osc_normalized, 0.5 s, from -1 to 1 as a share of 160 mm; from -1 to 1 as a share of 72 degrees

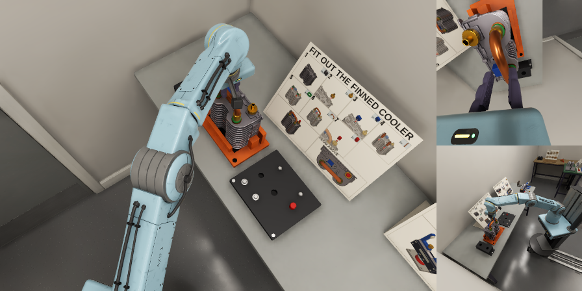R 744 0 276, 0 -1 -100, -73 68 -1, 27. Base. Camera 233 -139 1081, 40 12 -91, 30 -95 0

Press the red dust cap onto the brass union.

[-0.201, -0.247, 0.033, -0.010, -0.029, -0.261, 0.11, 0.000, 0.000, 0.000]
